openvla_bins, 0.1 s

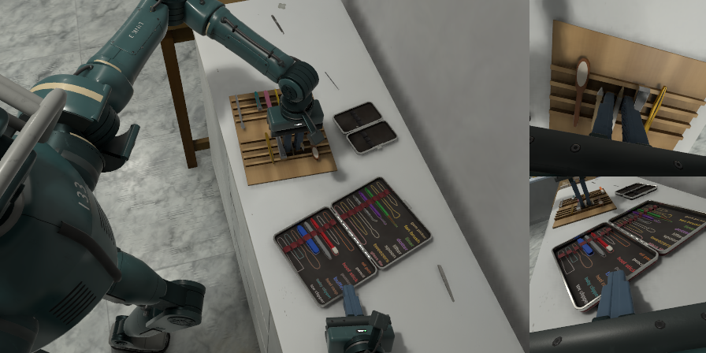R 159 220 959, -5 -57 82, 100 -4 3, 0. L 62 -71 1144, -1 52 85, -98 18 -13, 12. Base. Camera 1747, 1 -53 -85

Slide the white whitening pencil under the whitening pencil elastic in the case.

128 128 128 128 128 128 1 128 128 128 128 128 128 0 128 128 128
